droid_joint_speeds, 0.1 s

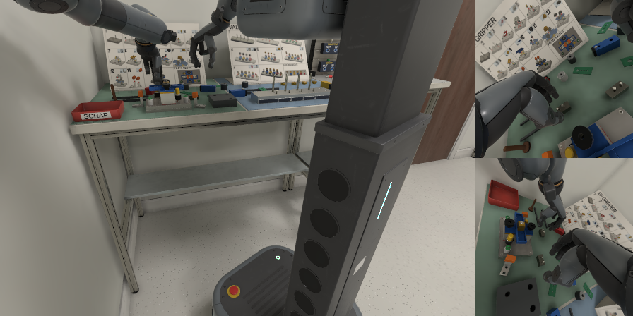R joints 94 60 -98 111 -116 42 -121, 509 -29 987, 0 0 -100, 88 47 0, 36, tips 17 20 124, 26 73 125, 6 73 125, -13 40 66. L joints 55 53 -70 100 45 -49 47, 631 100 921, -1 0 -100, -91 40 1, 31, tips 17 -23 124, 26 -71 125, 6 -71 124, -13 -41 66. Torso joints 711. Base. Camera -278 454 1104, 68 -55 -48, -63 -78 1

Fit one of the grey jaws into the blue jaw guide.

[0.00, 0.00, 0.00, 0.01, 0.00, 0.00, 0.00, 0.62, 0.000, 0.000, 0.000, 0.000, 0.000, 0.000, 0.000, 0.000, 0.000, 0.000, 0.000, 0.000, 0.01, -0.11, -0.03, -0.19, 0.01, 0.08, -0.06, 0.67, 0.000, 0.000, 0.000, 0.000, 0.000, 0.000, 0.000, 0.000, 0.000, 0.000, 0.000, 0.000, 0.000, 0.000, 0.000, 0.00]
